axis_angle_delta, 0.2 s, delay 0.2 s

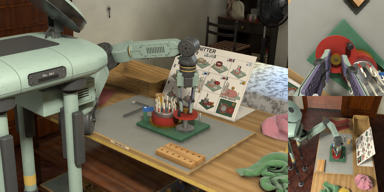R 652 -147 125, 0 0 -100, -68 73 0, 22. Base. Camera -648 -1124 763, 69 64 -34, 68 -73 1

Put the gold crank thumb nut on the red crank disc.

position: 0.0 0.0 0.0; rotation: 0.00 0.00 -1.00 55.4; gripper: 0.0
base: 0.0 0.0 0.0
